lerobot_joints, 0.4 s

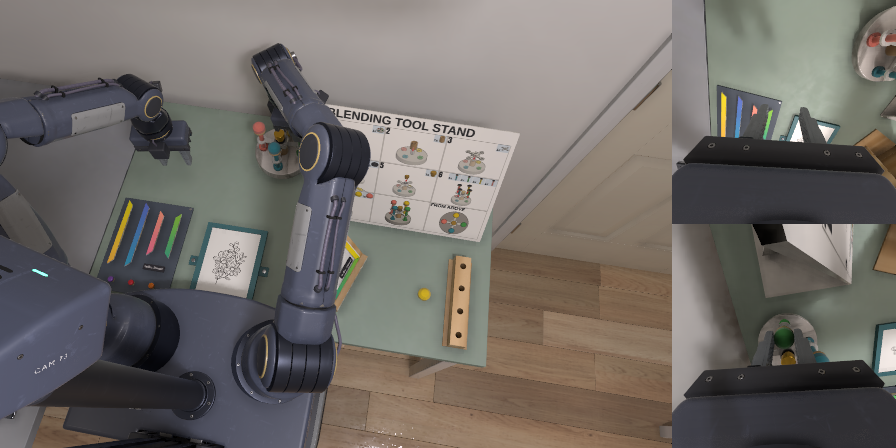R joints -9 61 17 61 -44 76 130, 595 -86 133, -1 -17 -99, -100 7 0, 28. L joints -16 30 -8 103 -20 52 32, 452 167 168, 0 0 -100, 19 -98 0, 44. Torso joints 541. Base. Camera -9 -276 1105, 36 6 -93, 17 -99 0
{"right_j1.pos": -9.2, "right_j2.pos": 61.2, "right_j3.pos": 16.5, "right_j4.pos": 61.1, "right_j5.pos": -43.8, "right_j6.pos": 76.0, "right_j7.pos": 130.3, "right_grip.pos": 26, "left_j1.pos": -15.9, "left_j2.pos": 29.7, "left_j3.pos": -8.2, "left_j4.pos": 103.4, "left_j5.pos": -19.9, "left_j6.pos": 52.0, "left_j7.pos": 32.4, "left_grip.pos": 40, "t1.pos": 541.5, "forward.pos": 0.0, "left.pos": 0.0, "turn_left.pos": 0.0}

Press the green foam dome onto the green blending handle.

{"right_j1.pos": -9.0, "right_j2.pos": 61.6, "right_j3.pos": 16.3, "right_j4.pos": 61.3, "right_j5.pos": -43.9, "right_j6.pos": 75.4, "right_j7.pos": 130.4, "right_grip.pos": 18, "left_j1.pos": -15.9, "left_j2.pos": 29.7, "left_j3.pos": -8.2, "left_j4.pos": 103.4, "left_j5.pos": -19.9, "left_j6.pos": 52.0, "left_j7.pos": 32.4, "left_grip.pos": 40, "t1.pos": 541.5, "forward.pos": 0.2, "left.pos": 0.2, "turn_left.pos": 0.0}
